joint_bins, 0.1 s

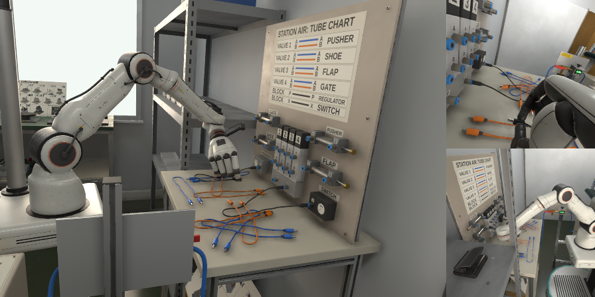R joints -17 40 85 -81 104 123, 665 -37 905, 21 -35 -91, -44 -86 23, 0, tips 24 53 154, 27 78 156, 9 64 88, -15 61 79, -31 60 72. Torso joints 469. Base. Camera 74 -988 1311, 46 85 -24, 88 -46 8

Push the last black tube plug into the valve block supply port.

130 128 129 124 117 122 0 128 128 128 128 127 128 128 128 128 128 128 128 128 128 128 128 128 128 128
